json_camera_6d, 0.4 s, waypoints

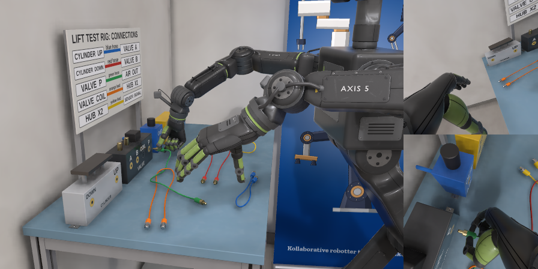R -150 65 1339, -50 85 -17, 24 32 92, 2, tips 19 35 106, 19 58 108, 6 45 63, -10 43 56, -22 42 51. L 20 77 729, -13 87 48, 99 13 3, 96, tips 15 12 123, 21 -106 124, 4 -106 125, -13 -107 122, -28 -104 102. Base. Camera 487, 0 -96 -29
{"right": {"position": [-0.150, 0.065, 1.339], "rotation": [-0.832, -0.417, 0.367, 0.243, 0.322, 0.915], "gripper": 0.002, "thumb": [0.019, 0.035, 0.106], "index": [0.019, 0.058, 0.108], "middle": [0.006, 0.045, 0.063], "ring": [-0.010, 0.043, 0.056], "little": [-0.022, 0.042, 0.051]}, "left": {"position": [0.020, 0.077, 0.729], "rotation": [0.035, -0.476, 0.879, 0.991, 0.132, 0.033], "gripper": 0.096, "thumb": [0.015, 0.012, 0.123], "index": [0.021, -0.106, 0.124], "middle": [0.004, -0.106, 0.125], "ring": [-0.013, -0.107, 0.122], "little": [-0.028, -0.104, 0.102]}, "base": [0.000, 0.000, 0.000]}

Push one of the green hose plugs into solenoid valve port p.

{"right": {"position": [-0.162, 0.065, 1.340], "rotation": [-0.838, -0.402, 0.370, 0.247, 0.326, 0.913], "gripper": 0.000, "thumb": [0.020, 0.044, 0.101], "index": [0.020, 0.049, 0.103], "middle": [0.006, 0.045, 0.062], "ring": [-0.011, 0.043, 0.056], "little": [-0.021, 0.042, 0.051]}, "left": {"position": [0.020, 0.077, 0.729], "rotation": [0.034, -0.477, 0.878, 0.991, 0.132, 0.033], "gripper": 0.096, "thumb": [0.015, 0.012, 0.123], "index": [0.021, -0.106, 0.124], "middle": [0.004, -0.106, 0.125], "ring": [-0.013, -0.107, 0.122], "little": [-0.028, -0.104, 0.102]}, "base": [0.000, 0.000, 0.000]}
